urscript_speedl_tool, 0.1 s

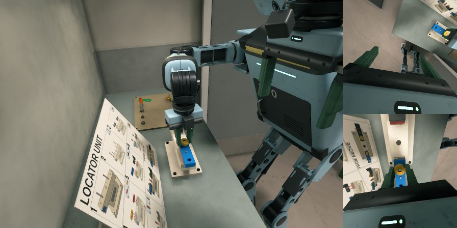R 20 423 531, -1 100 2, 94 0 33, 29. L 194 168 300, 0 100 0, -36 0 93, 110. Base. Camera 1407, -3 51 86, 100 5 0

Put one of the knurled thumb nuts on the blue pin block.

speedl(in_tool([0.003, -0.007, 0.002, 0.00, 0.00, 0.00]), a=5) # right
rq_move(165) # right
speedl(in_tool([0.000, 0.000, 0.000, 0.00, 0.00, 0.00]), a=5) # left
rq_move(0) # left
set_base([0.000, 0.000, 0.00])
